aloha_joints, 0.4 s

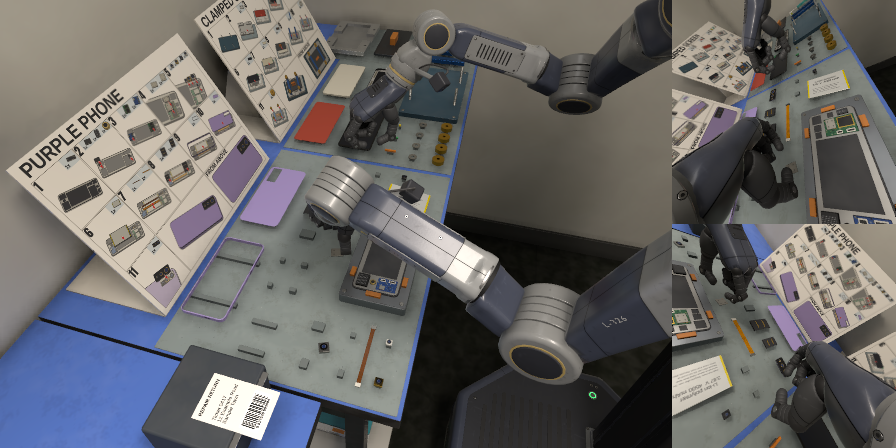R joints 57 42 -64 91 51 -73 -19, 531 -227 68, 0 0 -100, 84 55 0, 9, tips 17 30 107, 18 65 108, 7 43 74, -10 40 66, -21 39 60. L joints -18 31 5 77 26 -85 -50, 521 -3 36, 0 0 -100, -41 91 0, 15, tips 17 -25 107, 18 -68 108, 6 -43 74, -10 -40 66, -21 -39 60. Torso joints 580. Base. Camera 346 537 636, 23 -67 -71, -95 -30 -3
[-0.308, 0.549, 0.096, 1.337, 0.461, -1.477, -0.881, 0.16, 0.017, -0.025, 0.107, 0.018, -0.068, 0.108, 0.006, -0.043, 0.074, -0.010, -0.040, 0.066, -0.021, -0.039, 0.060, 0.986, 0.736, -1.117, 1.584, 0.895, -1.268, -0.331, 0.10, 0.017, 0.030, 0.107, 0.018, 0.065, 0.108, 0.007, 0.043, 0.074, -0.010, 0.040, 0.066, -0.021, 0.039, 0.060, 0.580, 0.000, 0.000, 0.000]

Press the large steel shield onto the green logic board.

[-0.268, 0.590, 0.090, 1.192, 0.514, -1.455, -1.046, 0.16, 0.016, -0.025, 0.107, 0.018, -0.068, 0.108, 0.006, -0.043, 0.073, -0.010, -0.040, 0.066, -0.022, -0.039, 0.060, 0.987, 0.736, -1.117, 1.584, 0.895, -1.268, -0.331, 0.10, 0.017, 0.030, 0.107, 0.017, 0.065, 0.108, 0.006, 0.043, 0.074, -0.010, 0.041, 0.066, -0.021, 0.039, 0.059, 0.580, 0.000, 0.000, 0.000]
